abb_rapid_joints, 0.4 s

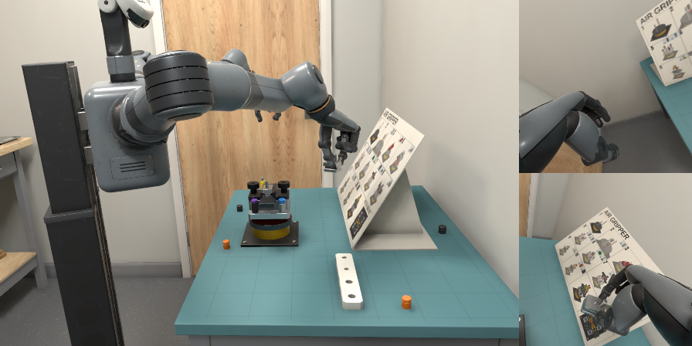R joints 69 105 -66 138 75 -52 48, 513 -249 193, 0 -1 -100, 97 23 0, 9, tips 17 28 123, 25 61 125, 6 45 64, -14 43 56. L joints 60 109 -52 137 78 -58 56, 515 289 225, 0 0 -100, -100 1 0, 41, tips 17 -18 124, 26 -76 125, 6 -76 125, -13 -40 66. Torso joints 628. Base. Camera 58 -1152 467, 26 92 -28, 95 -29 -6
T_ROB_R: MoveAbsJ [68.6,104.7,-65.6,138.2,75.2,-51.8,48.2], vmax, fine, tool0;
T_ROB_R: g_MoveTo 8.6;
T_ROB_R: Set_thumb [16.5,27.9,123.0];
T_ROB_R: Set_index [24.8,61.1,124.8];
T_ROB_R: Set_middle [5.6,44.9,63.6];
T_ROB_R: Set_ring [-13.6,43.2,56.0];
T_ROB_L: MoveAbsJ [59.8,108.6,-52.1,136.8,77.7,-58.2,55.9], vmax, fine, tool0;
T_ROB_L: g_MoveTo 41.2;
T_ROB_L: Set_thumb [16.8,-18.1,123.8];
T_ROB_L: Set_index [26.2,-75.6,124.6];
T_ROB_L: Set_middle [5.6,-75.8,124.8];
T_ROB_L: Set_ring [-13.1,-40.0,66.3];
Set_torso [627.9];
Set_base [0.0,0.0,0.0];

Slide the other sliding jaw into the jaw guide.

T_ROB_R: MoveAbsJ [69.4,105.8,-64.2,137.2,91.3,-46.1,23.0], vmax, fine, tool0;
T_ROB_R: g_MoveTo 0.0;
T_ROB_R: Set_thumb [22.0,50.3,115.8];
T_ROB_R: Set_index [22.8,38.1,114.8];
T_ROB_R: Set_middle [5.6,44.9,63.5];
T_ROB_R: Set_ring [-13.5,43.2,55.9];
T_ROB_L: g_MoveTo 41.0;
T_ROB_L: Set_thumb [16.9,-18.1,123.9];
T_ROB_L: Set_index [26.2,-75.5,124.6];
T_ROB_L: Set_middle [5.6,-76.3,124.8];
T_ROB_L: Set_ring [-13.3,-40.2,66.0];
